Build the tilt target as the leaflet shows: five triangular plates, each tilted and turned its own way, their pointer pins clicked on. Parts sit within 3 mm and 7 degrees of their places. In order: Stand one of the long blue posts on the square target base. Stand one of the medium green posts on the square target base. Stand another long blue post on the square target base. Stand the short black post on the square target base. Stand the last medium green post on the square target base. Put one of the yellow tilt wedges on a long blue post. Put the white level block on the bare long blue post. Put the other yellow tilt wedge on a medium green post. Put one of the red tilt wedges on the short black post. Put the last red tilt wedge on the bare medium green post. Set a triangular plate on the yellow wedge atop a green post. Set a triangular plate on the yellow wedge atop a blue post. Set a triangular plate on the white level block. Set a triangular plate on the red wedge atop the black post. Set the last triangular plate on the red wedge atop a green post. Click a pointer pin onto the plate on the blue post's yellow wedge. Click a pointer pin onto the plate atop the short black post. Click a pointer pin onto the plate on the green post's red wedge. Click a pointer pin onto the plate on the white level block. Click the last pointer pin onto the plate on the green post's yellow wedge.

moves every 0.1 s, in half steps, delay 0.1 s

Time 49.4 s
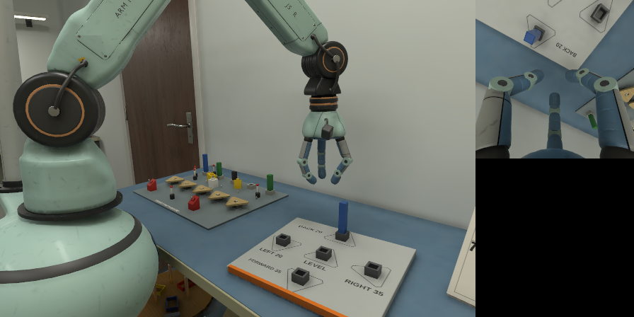C513 R548553425501600499424502565037t500473647i523513646m477513646e484434405

R462508601
R461508602501500501500
R461508602501502501500
R459508601
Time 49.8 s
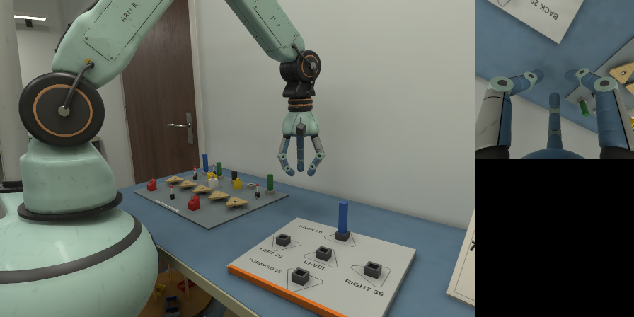C513 R540555447501600499424501565037t500473647i523513646m477513646e481435415

R458508602
R458508602501500501500
R461508599
R464512591
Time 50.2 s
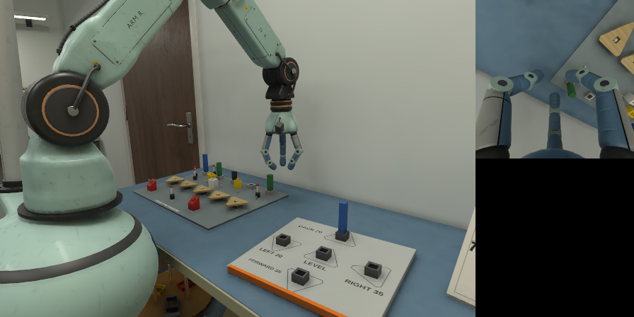C513 R531556469501600499424501565037t500473647i523513646m477513646e479438425

R465518584501500501500
R478524557
R489528528
R496520510
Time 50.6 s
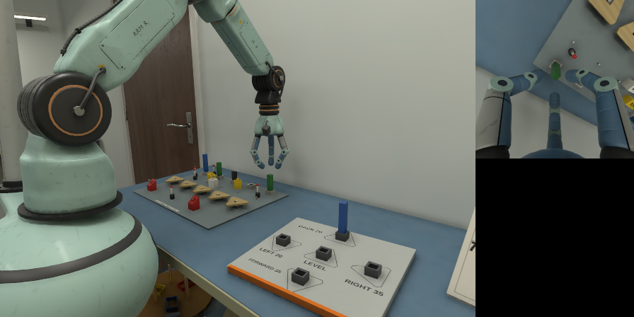C513 R525561484500600499424501566037t500473647i523513646m477513646e477444435

hold
hold
hold
R501504499500504500500
R501510499500508500500
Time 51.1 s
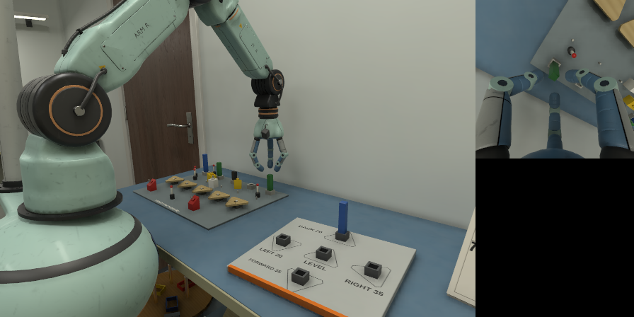C513 R525563485500600500424500566037t500473647i523513646m477513646e478445436

R501520499500510500500
R500530500501510501500
R501532501
R501526501500502500500
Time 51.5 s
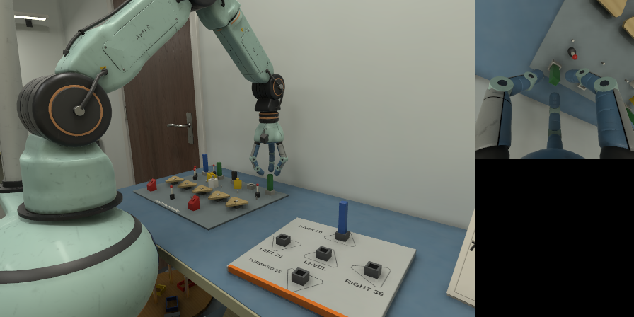C513 R525567485500600500429500570037t500473647i523513646m477513646e479447437

R500514500
hold
hold
hold
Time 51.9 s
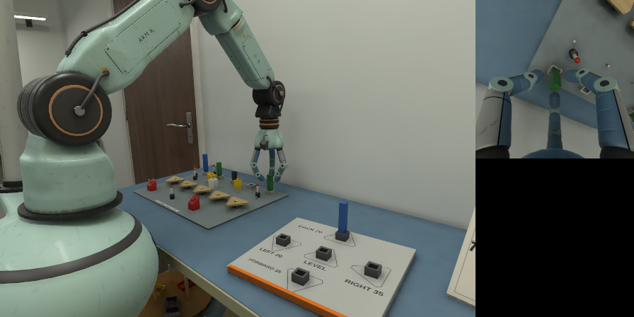C513 R525570485500600500430500571037t500473647i523513646m477513646e481449438

Rt500510500i491495500m508495500
Rt500513499i491495501m509495501
Rt500511500i490495501m509495501
Ri493496500m508496500
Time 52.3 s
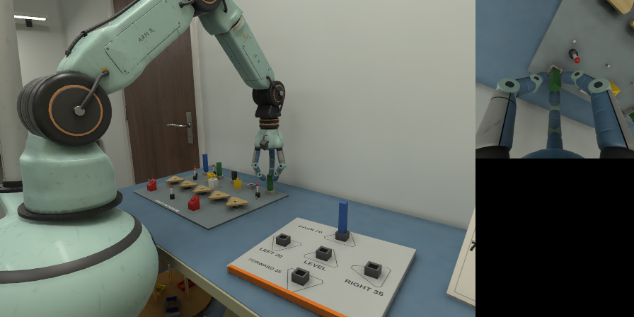C513 R525570485500600500430500571020t500483647i516509647m483509647e481449438

Rt500502500i495497499m506497499
Ri495497498m507497498
Ri493497496m510495496
Rt500502499i490496495m512494495
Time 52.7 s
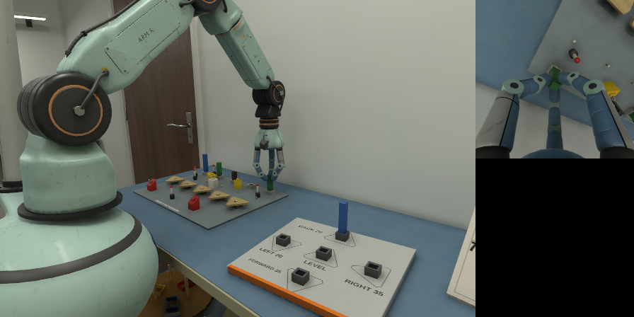C513 R525570485500600500430500571013t500486647i513506648m487507648e480449438

Ri487496494m514494494
Rt500504498i485497493m516495492
Rt500505498i483497492m517495491
hold
R500498500
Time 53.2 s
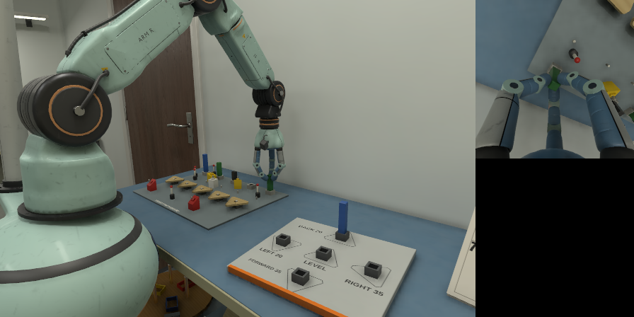C513 R525570485500600500430500571012t500486647i513506647m488506648e481449438

R500486500
R500470497
R500450497
R501438490
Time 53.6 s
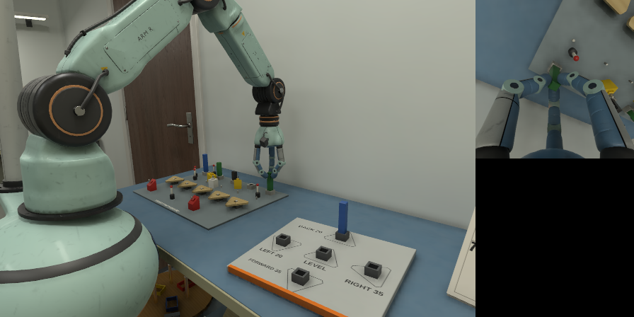C513 R525567485500600500430500571011t500486647i513506647m488506648e480448437

R511440466
R521450439
R526462416500498500500
R528472401
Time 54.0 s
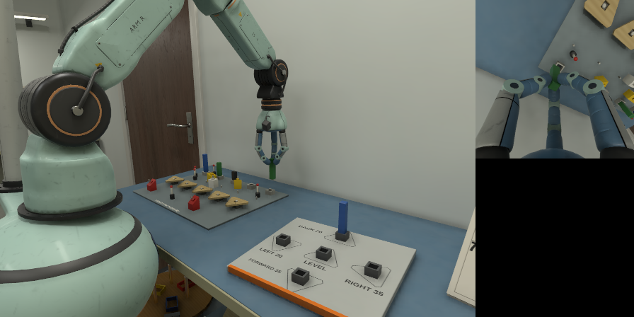C513 R527555478500600500430500571011t500486647i513506647m488506648e477440430

R529480397499498499500
R531484398499496499500
R531486398
R531484401497498500500
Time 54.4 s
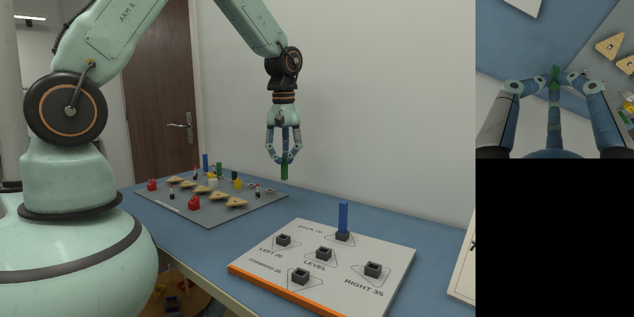C513 R533550456501600501428500570011t500486647i513506647m488506648e476433418

R531484401497498500500
R531486401499498499500
R531486401499496499500
R532484399
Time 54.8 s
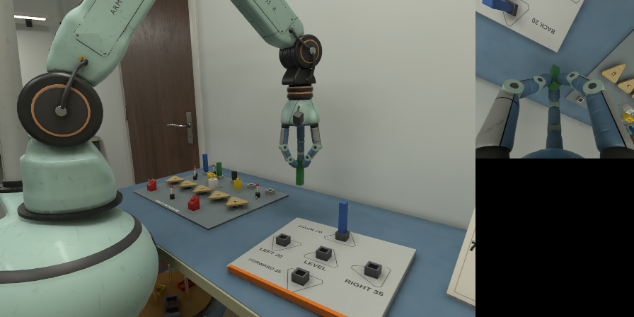C513 R540547434501600501427500568011t500486647i513506647m488506648e477430408

R532486399
R532488399499498499500
R535492399499496499500
R539496398
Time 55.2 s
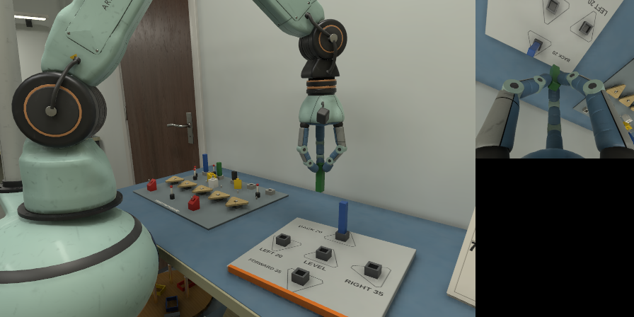C513 R547544412501600500426501567011t500486647i513506647m488506648e478428399

R536502398497498500500
R532508397497496500500
R529520399
R525536407499498499500
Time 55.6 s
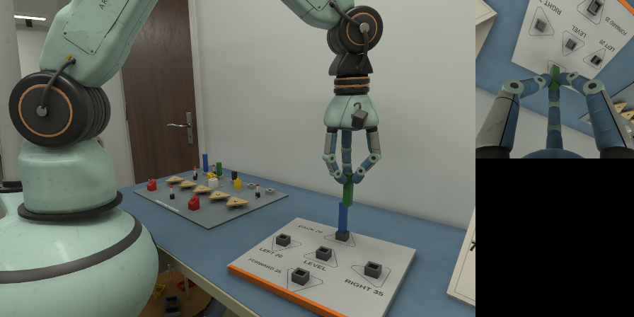C513 R554544390501600500424501565011t500486647i513506647m488506648e483431390

R519556429
R511568455499498499500
R504562479
R501546496
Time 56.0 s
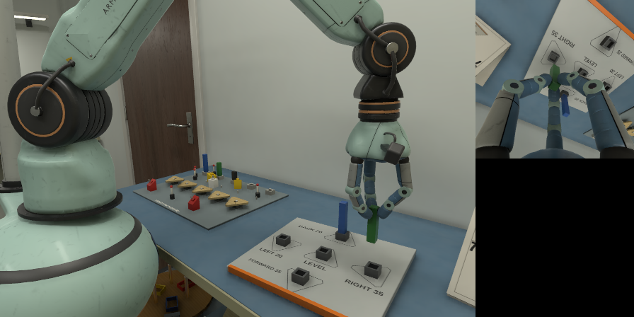C513 R558555374501600500423501564011t500486647i513506647m488506648e491437383

R499524501
R499508501
hold
hold
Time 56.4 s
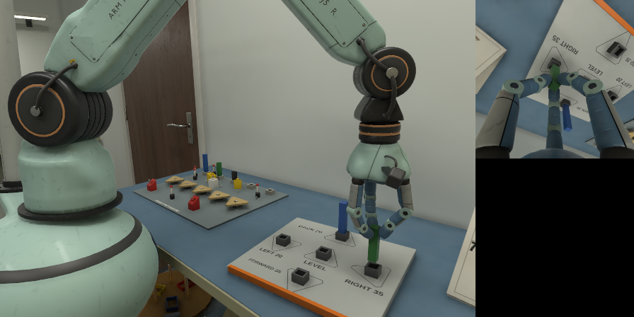C513 R558561373502600499423502564011t500486647i513506647m488506648e494440383

R501508501
R503514503
R501516501
R500516500
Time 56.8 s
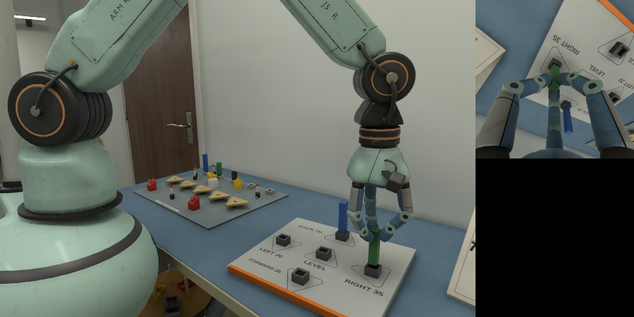C513 R559563373502600499423502564011t500486647i513506647m488506648e495441383

R500518500
R499520501
R499518501
R499514501
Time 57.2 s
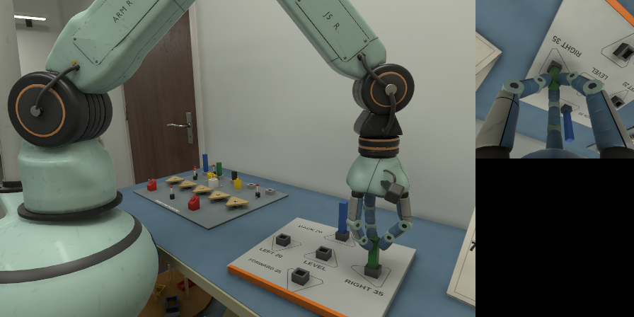C513 R559567374502600499423502564011t500486647i513506647m488506648e497443383

hold
hold
Rt500501500i498500500m502500500
Rt500501500i499500500m501500500
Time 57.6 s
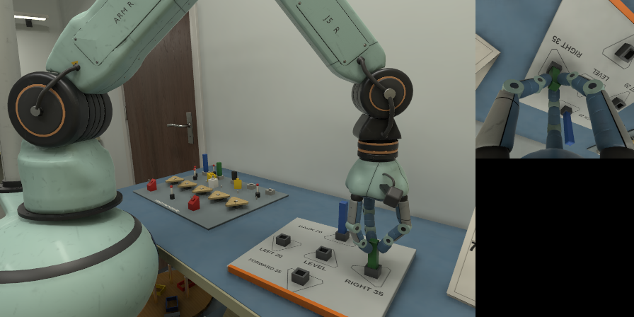C513 R558568374502600499423502564011t500486647i513506647m488506647e498443383

Rt500499500i501500500m499500500
Rt500497499i502501499m498501499
Rt500495499i504503499m497502499
Rt500488500i511508499m488508499
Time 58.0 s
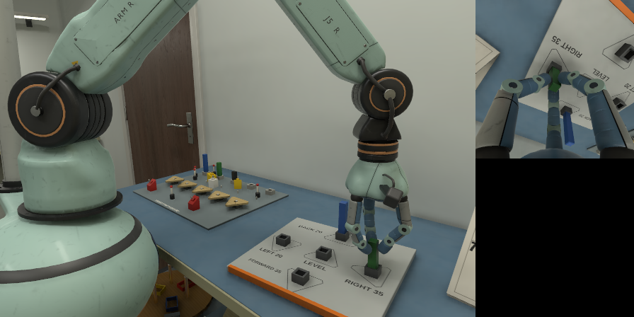C513 R558569374502600499423502564016t500484647i515506647m485506648e498443383

Rt500490500i509507499m490508499
Rt500494500i506504500m494505499
Rm499502500
R501488499
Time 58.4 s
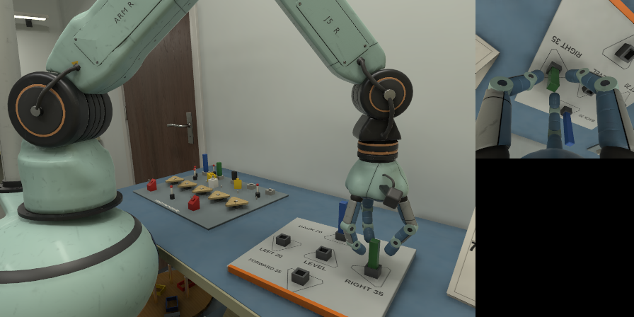C513 R558569374502600499423502564037t500474646i523513646m476513646e498443383

R501472499i499500500
R496456510i499500500
R487446524
R472454551
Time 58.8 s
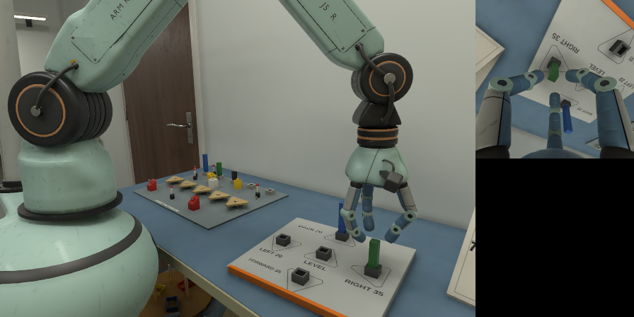C513 R558562375502600499423502564037t500474646i523513647m477514647e495441383

R459468575500502500500
R451482592
R447492599501502501500
R447498599501502501500
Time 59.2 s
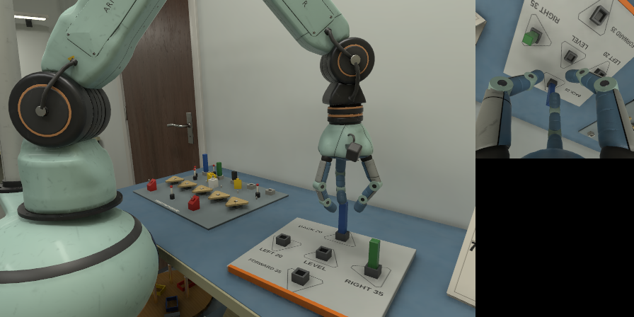C513 R549556392502600499424502565037t500474646i523513647m477514647e486433391

R448500595501502501500
R450498596501504501500
R451496598
R451494601501502501500
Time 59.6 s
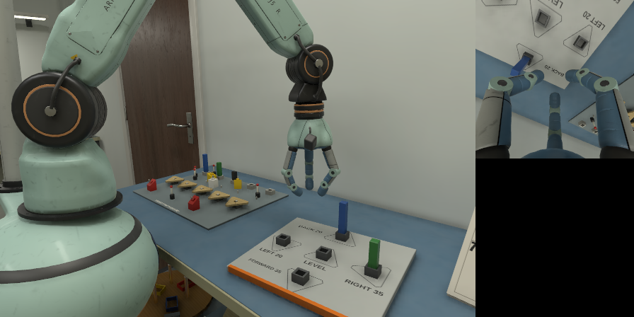C513 R538555413502600499425502566037t500474646i523513647m477514647e479429400

R450498602501502501500
R450500599501502501500
R448500598501502501500
R448500598501504501500
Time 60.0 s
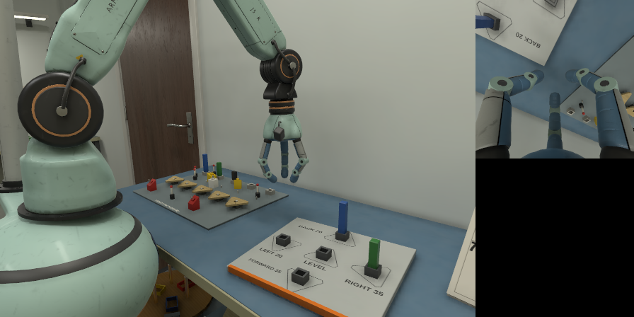C513 R527555435502600499426502567037t500474646i523513647m477514647e474428409

R448498598
R447498596503502503500
R445498598503502503500
R447500596501502501500
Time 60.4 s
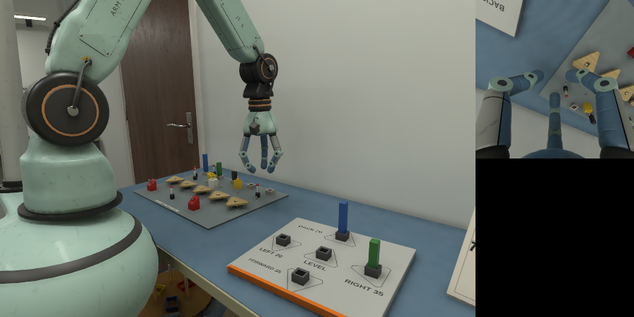C513 R516554456501600499428501569037t500474646i523513647m477514647e469429417

R448498595501502501500
R448498595501504501500
R448500595
R448500598501502501500
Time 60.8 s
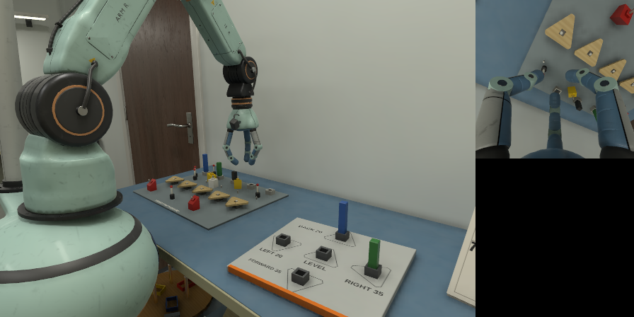C513 R504554477501600499429502571037t500474646i523513647m477514647e465431427

R450500596501502501500
R448500598501502501500
R448498598501502501500
R445496598501502501500
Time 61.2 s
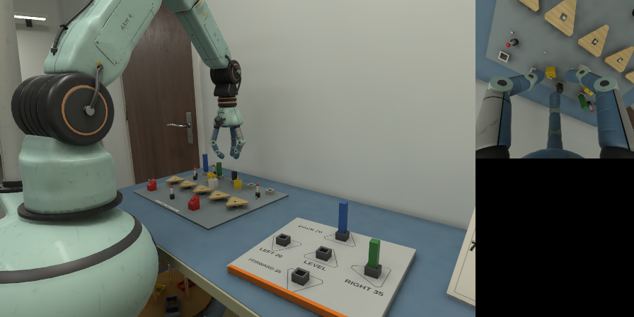C513 R493554498501600499430501572037t500474646i523513647m477514647e461436438

R444496599503504500500
R444496599
R445496598501502501500
R447498596501502501500
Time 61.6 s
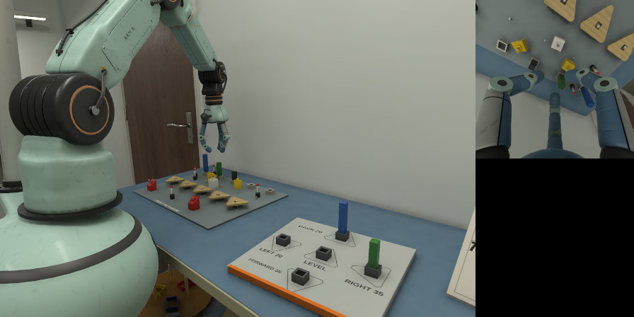C513 R481553520501600499432501573037t500474646i523513647m477514647e456444449

R448502595501502501500
R452506591
R457510581
R469518557
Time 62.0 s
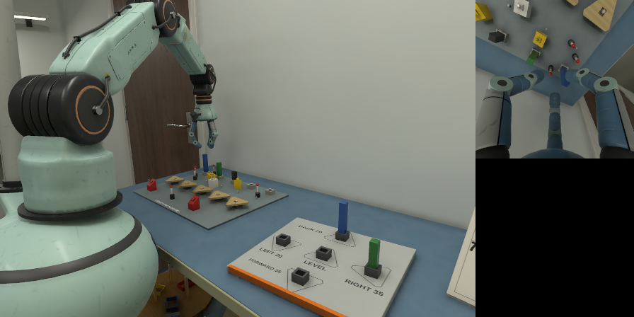C513 R470553540500600499433501574037t500474646i523513647m477514647e452456461

R483526531
R497520511
R500508503
hold
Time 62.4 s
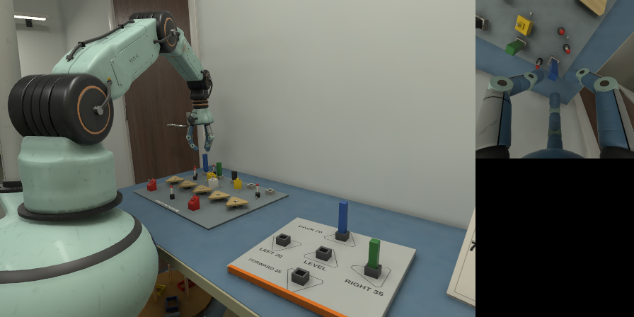C513 R467557546500600499433500574037t500474646i523513647m477514647e450465467

hold
R503506500
R506514500
R507524501
R504530501501498499500
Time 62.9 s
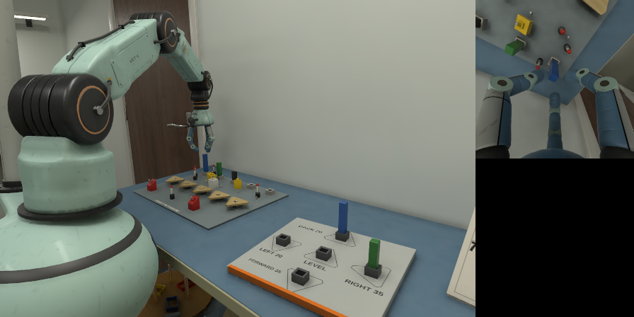C513 R468559546500600500433500574037t500474646i523513647m477514647e450466467

R503530500
R501522499
R501512499
hold
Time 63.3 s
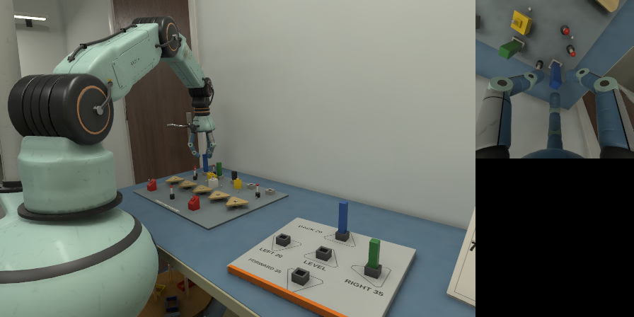C513 R468565547500600500432500573037t500474646i523513647m477514647e450468468

R500502500
hold
Rt500510500i491495500m508495500
Rt500513500i491495501m509495501
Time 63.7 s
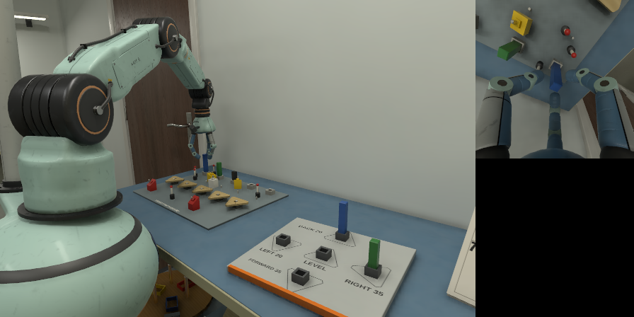C513 R468565547500600500432500573037t500474646i523513647m477514647e451468468

Ri490495500m510494500
Ri493496499m508495499
Ri495497499
Ri494497499m507497498
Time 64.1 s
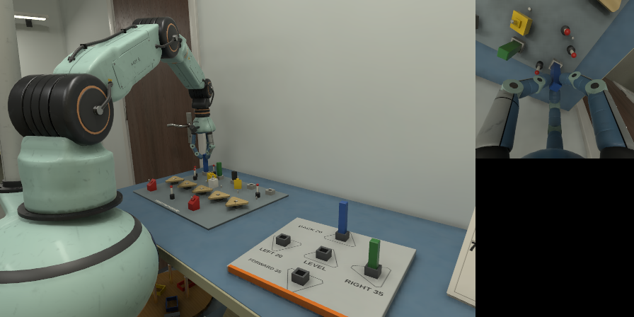C513 R468565547500600500432500573014t500486646i514508647m486508648e451468468

Ri491496498m510496497
Rt500501500i488495496m512495496
Rt500502499i486495494m514495494
Rt500503499i484496492m516496492
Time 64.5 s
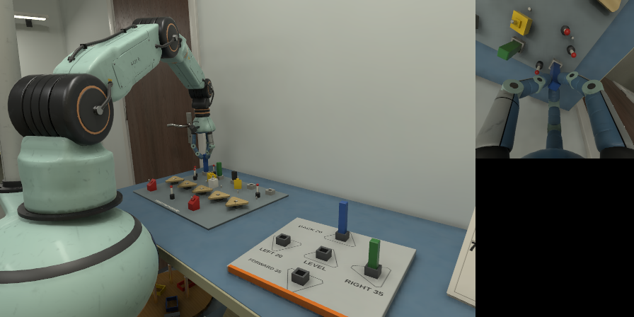C513 R468565547500600500432500573012t500485647i513506648m487506648e451468468

Rt500505499i484498492m517497491
hold
hold
R500486500
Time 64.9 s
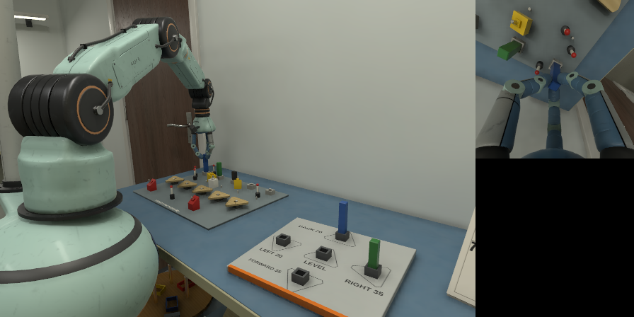C513 R468565547500600500432500573011t500486647i512506648m488506648e451468468

R501468499
R503444497
R507428490
R517424466
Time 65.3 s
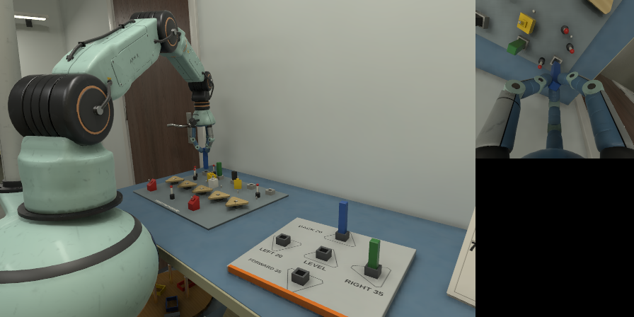C513 R469557546500600500432500573011t500487648i512506648m488506648e450465467

R528432440
R536452421499498501500
R542472409
R543488402
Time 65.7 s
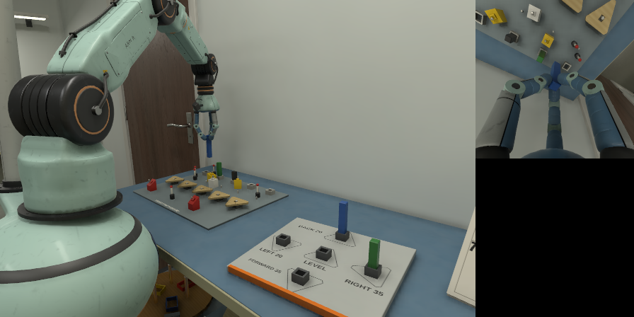C513 R475544532500600501431500573011t500487648i512506648m488506648e452450457

R545496398500498500500
R546500399
R545502404497498500500
R545504404497498500500
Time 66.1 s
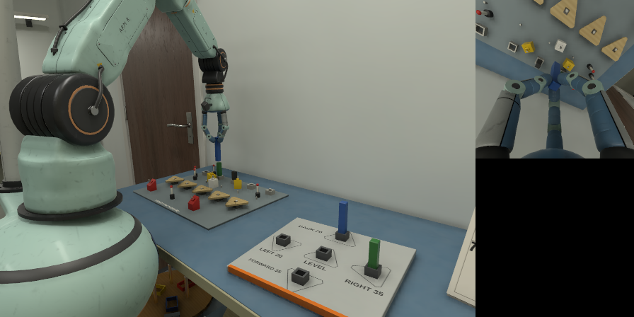C513 R485543510500600501431499572011t500487648i512506648m488506648e455437442

R545504401
R546502399499498499500
R548504401
R548508404
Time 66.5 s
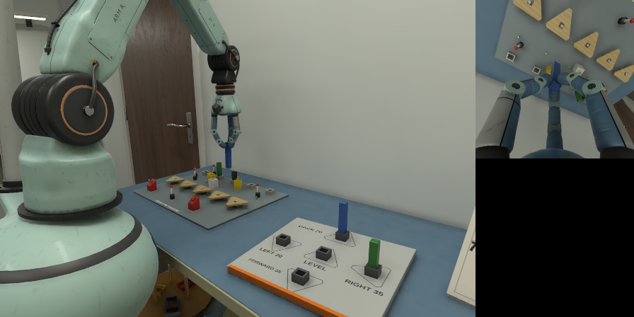C513 R495544489500600501429499571011t500487648i512506648m488506648e458430431

R548508404497498500500
R548508404
R548506404499498499500
R546506402
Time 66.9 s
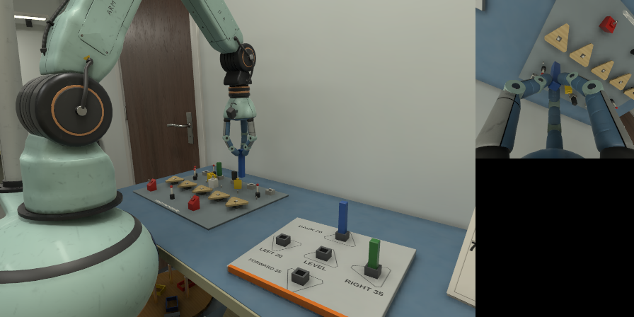C513 R505546468500600500429500570011t500487648i512506648m488506648e460426421

R548504401499498499500
R546504399
R545506404499498499500
R546506405
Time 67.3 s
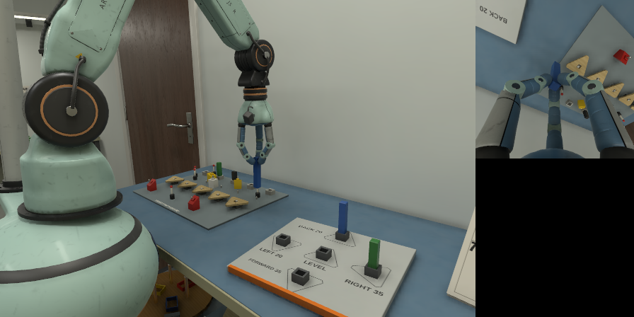C513 R515547446500600501428500569011t500487648i512506648m488506648e463424412

R548506404499498499500
R546508402
R542510401497498500500
R543510399497498500500
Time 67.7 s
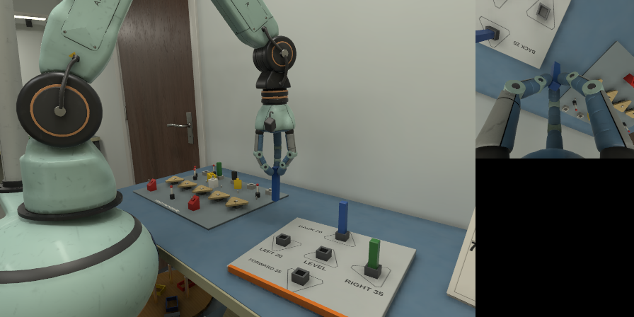C513 R524549425500600501427500568011t500487648i512506648m488506648e467424404

R546508402499498499500
R546508402499498499500
R546510402
R545514409
